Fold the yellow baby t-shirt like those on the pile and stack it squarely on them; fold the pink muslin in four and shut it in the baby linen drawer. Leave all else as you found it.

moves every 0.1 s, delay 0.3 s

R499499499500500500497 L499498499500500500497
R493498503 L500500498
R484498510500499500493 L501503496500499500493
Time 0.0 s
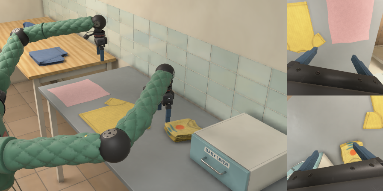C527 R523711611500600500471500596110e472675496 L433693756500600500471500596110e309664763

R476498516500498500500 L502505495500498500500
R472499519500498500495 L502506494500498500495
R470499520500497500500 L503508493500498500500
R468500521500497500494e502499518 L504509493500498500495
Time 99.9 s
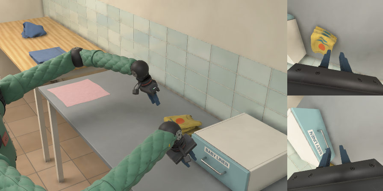C527 R550722536546583531428556458028e440691425 L516716649539592510446514583028e400681728

R515508511502498495500e511505512 L495499504504514501497
R513507511502499495500 L495499504504512501500
R511507510502499495500 L495498504503511501497
R509506510502499495500 L495498503503510502500
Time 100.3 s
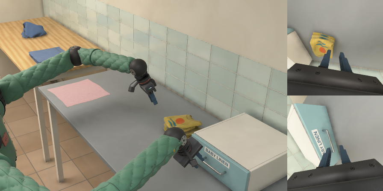C527 R559727540553577536435563459028e443693428 L514715651539592507467507594028e398680730

R507505509502499496500 L495498503503509501500
R504502506
L498499501500502500500
hold
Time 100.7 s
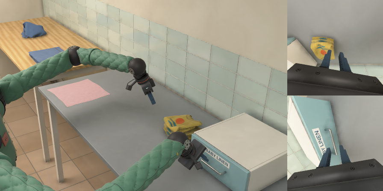C527 R564730544557572539440569460028e446695431 L512715653538592505483502599025e396680732

hold
R500500501 L506499497500498502508
R502501502 L513499494499497504518
R504503503 L518501490499497505500
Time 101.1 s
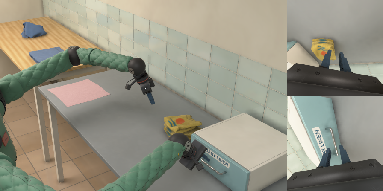C527 R565731546558571540441570460028e446696431 L512716653538593504488500599025e396681733

R504504504 L519502489499496505518
R503504505 L520504488499496506500e526500471
R504503504500500499500 L521505488498495507513
R505504504 L521507489498495507500
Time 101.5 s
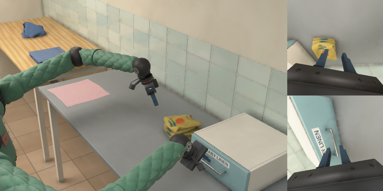C527 R567733546558571540441570460028e447696432 L517716651533594505485500599043e401680727

R505504504 L519510489498495508513
R505505505 L518512490498495508500
R505505505 L516512491499495507507
R504504505e509502512 L514513493499495507500
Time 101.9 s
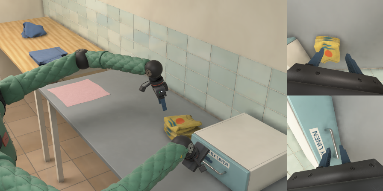C527 R569735548558571540442571460028e449697434 L526719646523597504478501598068e410680717

R503504505e509501512 L511514494498496507500
R503503504 L509516495498496506500
R503504504 L507517496498497505500
R503503503 L506516496498497505500
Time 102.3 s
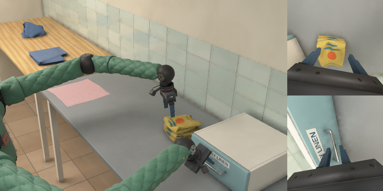C527 R572738550558571540442571460028e451698437 L534725641511599503471500596088e419683705

R502502502 L504513498499498504500
R500500502 L501507499
R499499501
L498498501
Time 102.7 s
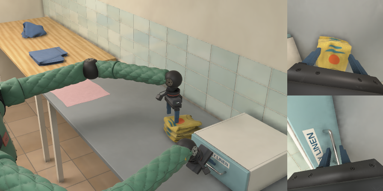C527 R574741551558571540442571460028e452698438 L538732639502600500466500594088e424687699

hold
hold
hold
hold
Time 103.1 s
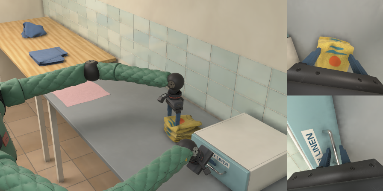C527 R574741551558571540442571460028e452698439 L538734639500600500466500594088e425689697

R498498502
hold
hold
hold
R499498500 L499500501
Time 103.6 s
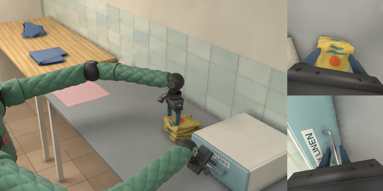C527 R574741551558571540442571460028e452698439 L538735639500600500466500594088e425689697

L498502500
L498504500
L498504500499500500500
L499505501
L499505501
